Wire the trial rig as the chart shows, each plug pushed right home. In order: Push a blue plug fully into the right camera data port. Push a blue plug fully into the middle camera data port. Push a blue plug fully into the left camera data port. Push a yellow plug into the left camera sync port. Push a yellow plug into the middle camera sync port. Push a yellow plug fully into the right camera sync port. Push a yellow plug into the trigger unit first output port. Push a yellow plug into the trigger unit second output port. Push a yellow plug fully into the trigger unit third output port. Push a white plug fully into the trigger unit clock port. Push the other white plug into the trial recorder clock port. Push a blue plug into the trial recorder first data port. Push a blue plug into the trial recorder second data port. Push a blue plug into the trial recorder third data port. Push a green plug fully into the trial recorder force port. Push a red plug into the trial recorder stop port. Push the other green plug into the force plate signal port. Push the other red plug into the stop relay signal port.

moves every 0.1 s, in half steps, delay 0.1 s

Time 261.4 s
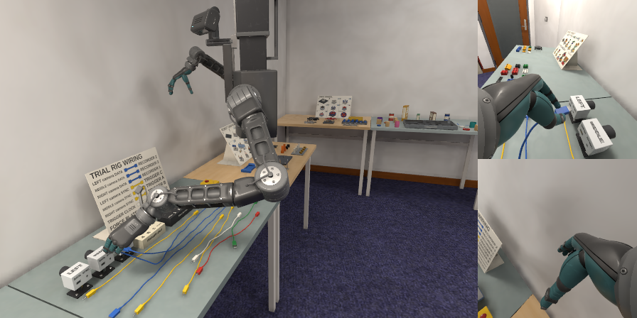C517 R413528669500600500400500502096t515488623i521606624m504606625r487607622e497524723 L392632453440577523538502592005t517468624i516440624m507455563r490457556e519580457

L494594519502536500500t502489497i502510497e477500493
L477574521502526502500t501488497i502512496e463510500
L462550522500514502500t501486496i502514495
L461526520t501485495i502516494
L468514515
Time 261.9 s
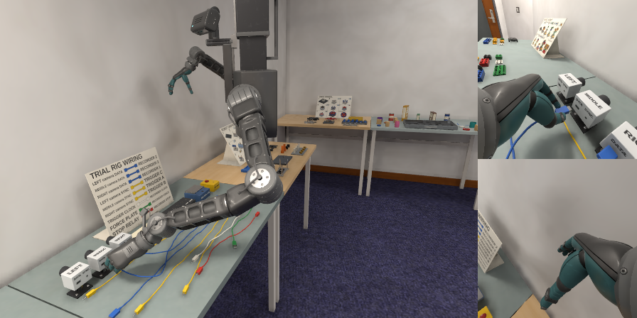C517 R413528669500600500400500502096t515488623i521606624m504606625r487607622e497523723 L387650459446576536558502581004t518467624i516440625m507455562r490457556e513581457

L484506507500500498500t501491497i502511496
L493502503t500496499i501506498
hold
hold
Lt500493498
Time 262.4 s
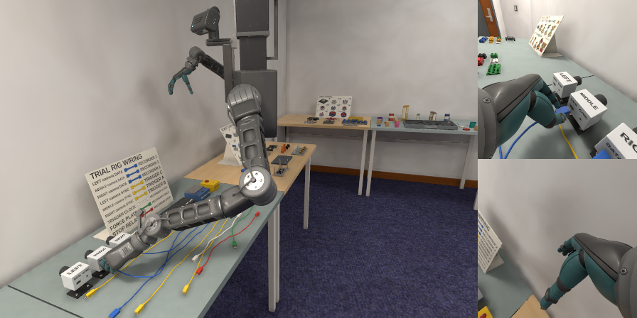C517 R413528669500600500400500502096t515488623i521606624m504606625r487607622e497523723 L384651461447577536558502581005t518468624i516440625m507455562r490457556e508583458

hold
hold
hold
L502498502494496499500
L502496502490492498500
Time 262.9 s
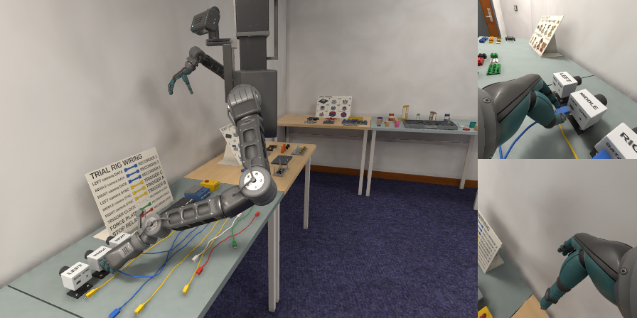C517 R413528669500600500400500502096t515488623i521606624m504606625r487607622e497523723 L384651460447577536558502581005t517468624i516440625m507455562r490457556e508583458

L497498505492492498500
L488498506
hold
L496500501
hold
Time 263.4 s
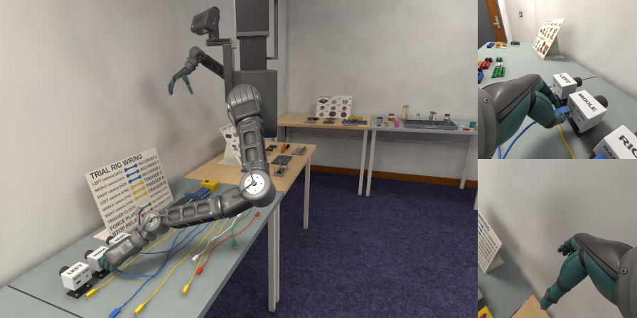C517 R413528669500600500400500502096t515488623i521606624m504606625r487607622e497523723 L383651461446579530555505584005t517468624i516440625m507455562r490457556e508586461

hold
hold
L497500503505496497500t502489497i502512496m499500501r500500501
L497502505509492496500t503483495i503517494
L494502507t503480493i504520492
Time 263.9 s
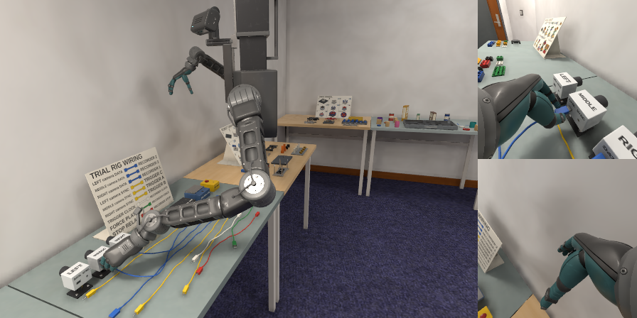C517 R413528669500600500400500502096t515488623i521606624m504606625r487607622e497523723 L382651461447579531553503585005t517467624i516440624m506455563r490457556e508586461

L492502508t503476491i504523490
L490502508t504473488i505527487r500500499
L487502511t504469486i504531484m500500499
L487502513t505466483i504534481
L487500513t507463480i508537478
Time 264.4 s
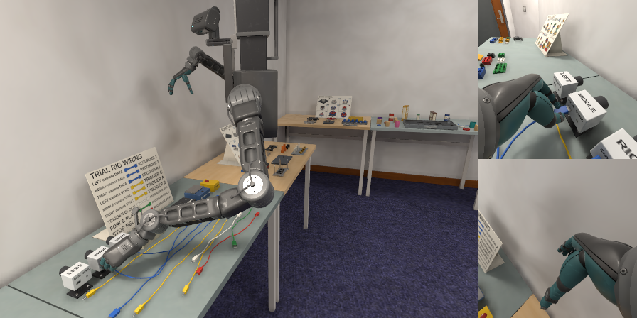C517 R413528669500600500400500502096t515488623i521606624m504606625r487607622e497523723 L382651462447579531551501586003t515466624i516440624m506455563r490457556e507587462

L486500515
L484500515
L482500514t508464481
L482500516
Lt506464480i508537479
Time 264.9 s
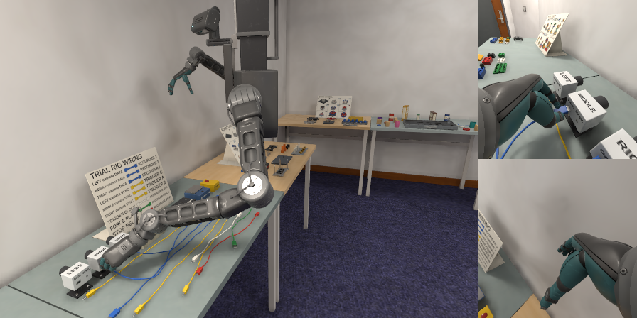C517 R414528669500600500400500502096t515488623i521606624m504606625r487607622e497523723 L382652462447579531551501586002t515465623i516440624m506455562r490457555e506588462

hold
hold
hold
Lt508467482i508539477
hold
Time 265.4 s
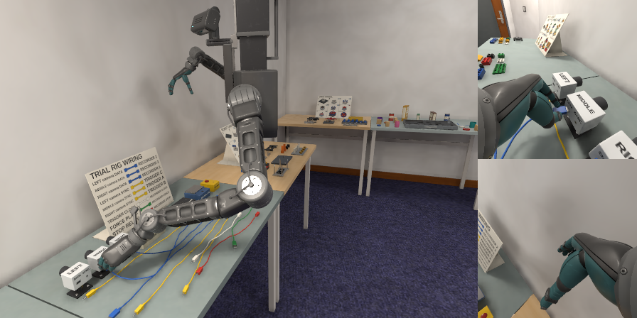C517 R414528669500600500400500502096t515488623i521606624m504606625r487607622e497523723 L381651462447579530551501586001t512462622i515437625m506455562r490457555e506588462

hold
L489498520
L488496524
L488496524
L486500524t510469484i509541477
